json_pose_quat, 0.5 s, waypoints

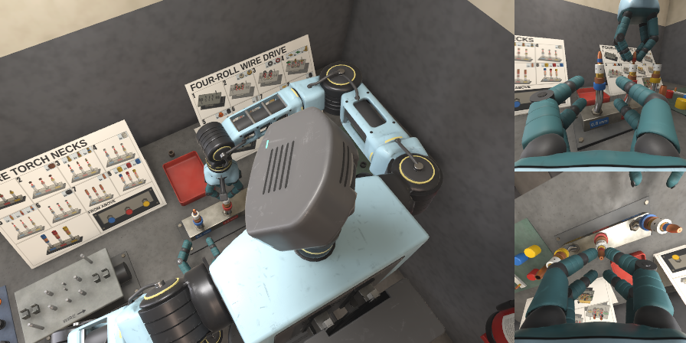R 372 27 181, 0 0 -100, 35 94 0, 8, tips 18 -11 131, 19 13 131, -19 11 131, -19 -12 131. L 290 152 120, 90 -38 22, -39 -92 0, 42, tips 19 29 131, 19 -30 132, -19 -29 131, -19 29 131. Base. Camera -88 165 1079, 45 -23 -86, -49 -87 -2
{"right": {"position": [0.372, 0.027, 0.181], "rotation": [0.002, 0.180, 0.984, -0.001], "gripper": 0.008, "thumb": [0.018, -0.011, 0.131], "index": [0.019, 0.013, 0.131], "middle": [-0.019, 0.011, 0.131], "ring": [-0.019, -0.012, 0.131]}, "left": {"position": [0.290, 0.152, 0.120], "rotation": [0.155, 0.613, -0.124, 0.765], "gripper": 0.042, "thumb": [0.019, 0.029, 0.131], "index": [0.019, -0.030, 0.132], "middle": [-0.019, -0.029, 0.131], "ring": [-0.019, 0.029, 0.131]}, "base": [0.000, 0.000, 0.000]}

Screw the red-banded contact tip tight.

{"right": {"position": [0.372, 0.028, 0.181], "rotation": [0.002, 0.183, 0.983, -0.001], "gripper": 0.006, "thumb": [0.018, -0.006, 0.131], "index": [0.019, 0.013, 0.130], "middle": [-0.019, 0.008, 0.130], "ring": [-0.019, -0.008, 0.130]}, "left": {"position": [0.290, 0.151, 0.120], "rotation": [0.155, 0.617, -0.121, 0.762], "index": [0.019, -0.029, 0.131], "middle": [-0.019, -0.028, 0.131]}}
